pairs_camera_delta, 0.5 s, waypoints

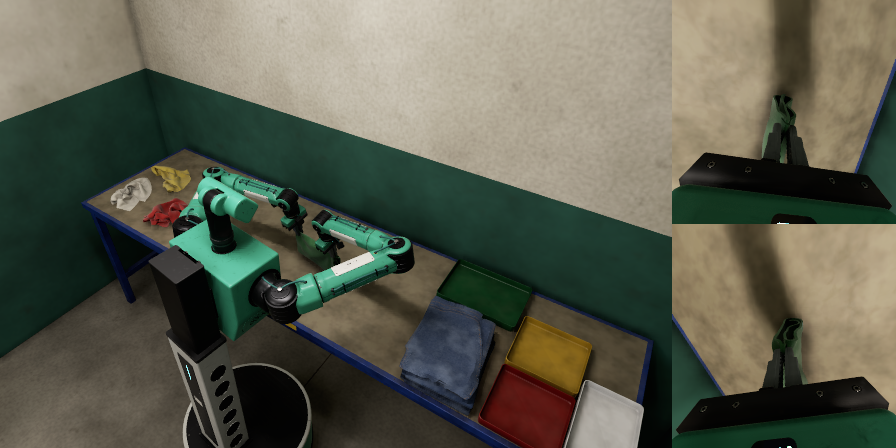R -10 125 1933, 18 64 75, -68 63 -38, 4. L -163 34 2052, 17 65 74, 67 -63 39, 9. Base. Camera 1470, 0 -78 -63

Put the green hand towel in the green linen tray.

R: position x=+41 y=-68 z=-4 rotation rx=-3.3 ry=-2.3 rz=+2.6 grip=-4 | L: position x=+39 y=-69 z=-2 rotation rx=-3.2 ry=-2.2 rz=+2.2 grip=-4 | base forward=+0 left=+0 turn_left=+0.0
